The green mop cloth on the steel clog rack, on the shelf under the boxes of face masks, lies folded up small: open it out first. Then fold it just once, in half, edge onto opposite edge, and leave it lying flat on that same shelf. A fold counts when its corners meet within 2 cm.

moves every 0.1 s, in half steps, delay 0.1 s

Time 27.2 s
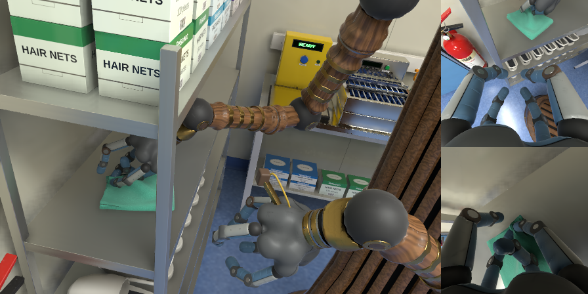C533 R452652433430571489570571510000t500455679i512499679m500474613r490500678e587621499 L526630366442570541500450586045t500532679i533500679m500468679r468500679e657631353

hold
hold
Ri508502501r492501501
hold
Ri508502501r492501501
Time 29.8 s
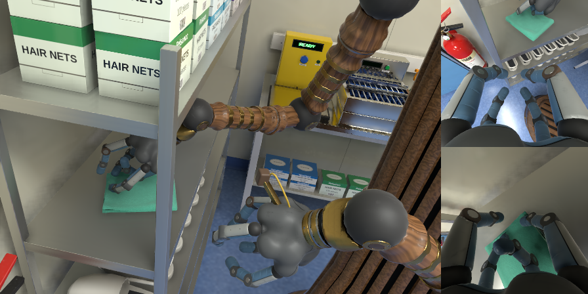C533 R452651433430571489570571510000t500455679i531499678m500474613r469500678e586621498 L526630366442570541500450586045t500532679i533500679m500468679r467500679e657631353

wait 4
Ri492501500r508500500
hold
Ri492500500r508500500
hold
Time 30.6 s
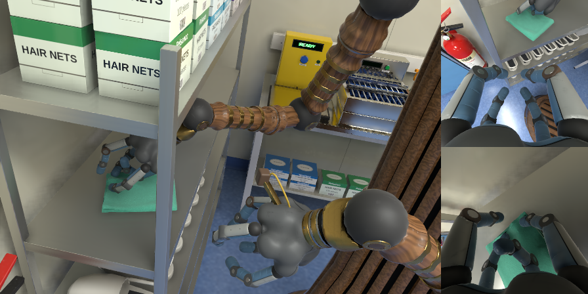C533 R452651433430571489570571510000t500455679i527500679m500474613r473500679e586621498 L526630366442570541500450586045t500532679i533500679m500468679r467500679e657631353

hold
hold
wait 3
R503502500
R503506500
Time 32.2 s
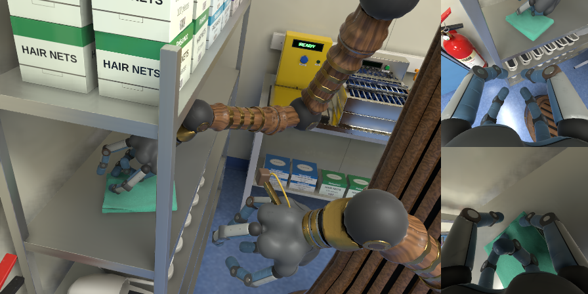C533 R452652433430571489570571510000t500455679i530498677m500474613r469498678e587621498 L526630366442570541500450586045t500532679i533500679m500468679r468500679e657631353

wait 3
R503498500
R502494497
R502492497i504502501r498501501
R504492498
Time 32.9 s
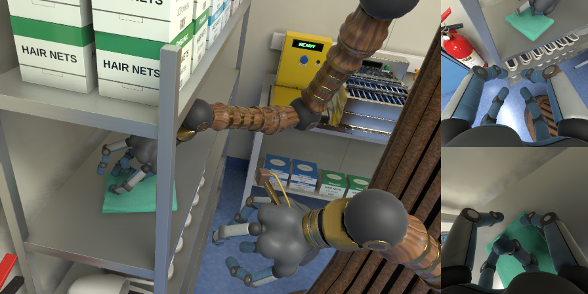C533 R452652433430571489570571510000t500455679i532499678m500474613r466500678e586621498 L526630366442570541500450586045t500532679i533500679m500468679r467500679e657631353

R503494500
hold
hold
Ri495500500r505500500
hold
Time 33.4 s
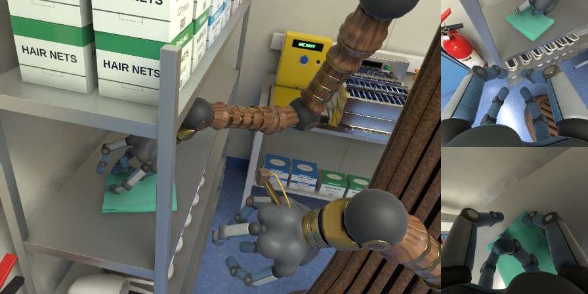C533 R452651433430571489570571510000t500455679i535500679m500474613r465500679e586621498 L526630366442570541500450586045t500532679i533500679m500468679r467500679e657631353

hold
hold
hold
hold
hold
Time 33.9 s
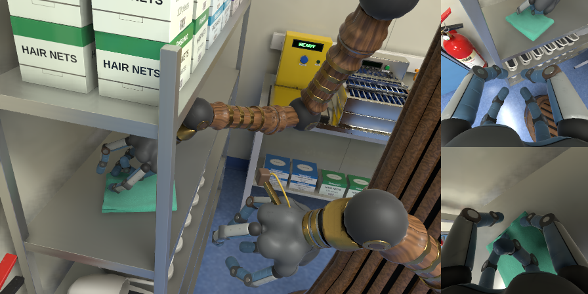C533 R452651433430571489570571510000t500455679i530500679m500474613r470500679e586621498 L526630366442570541500450586045t500532679i533500679m500468679r468500679e657631353

hold
hold
Ri495500500r505500500
hold
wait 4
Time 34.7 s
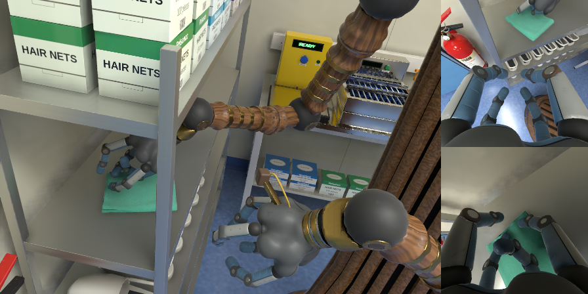C533 R452651433430571489570571510000t500455679i525500679m500474613r475500679e586621498 L526630366442570541500450586045t500532679i533500679m500468679r468500679e657631353

hold
hold
hold
Ri507500500r493500500
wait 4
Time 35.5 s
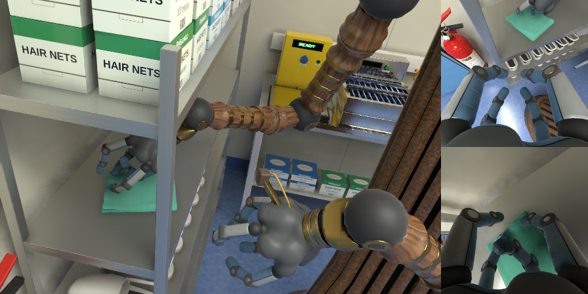C533 R452651433430571489570571510000t500455679i532500679m500474613r468500679e586621498 L526630366442570541500450586045t500532679i533500679m500468679r467500679e657631353

Rr499500500
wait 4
R503500500
hold
hold
hold
Ri496500500r505500500
hold
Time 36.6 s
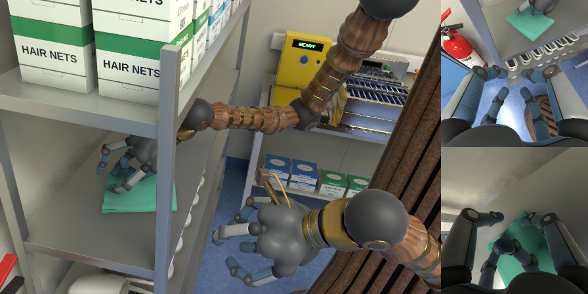C533 R452651433430571489570571510000t500455679i531500679m500474613r468500679e586621498 L526630366442570541500450586045t500532679i533500679m500468679r468500679e657631353

hold
hold
hold
hold
hold
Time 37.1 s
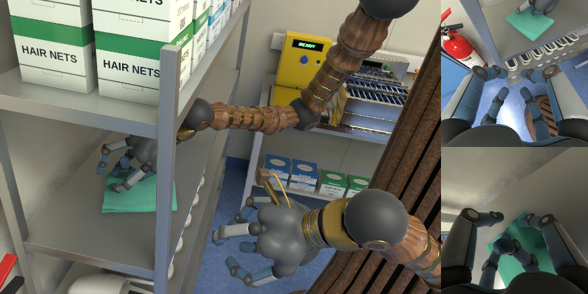C533 R452651433430571489570571510000t500455679i528499679m500474613r473500679e586621498 L526630366442570541500450586045t500532679i533500679m500468679r468500679e657631353

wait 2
R503502500
R503506500
hold
R503502500
hold
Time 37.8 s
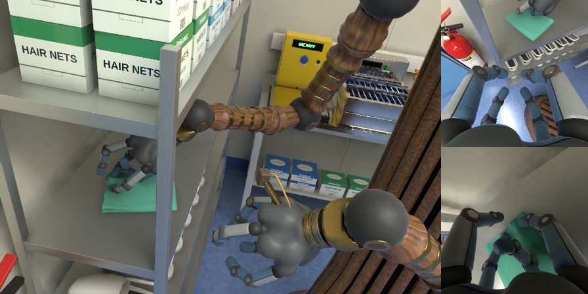C533 R452652433430571489570571510000t500455679i527498678m500474613r473499679e586621498 L526630366442570541500450586045t500532679i533500679m500468679r467500679e657631353

R503502500
Ri507502500r493501500
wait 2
Ri505502501
hold
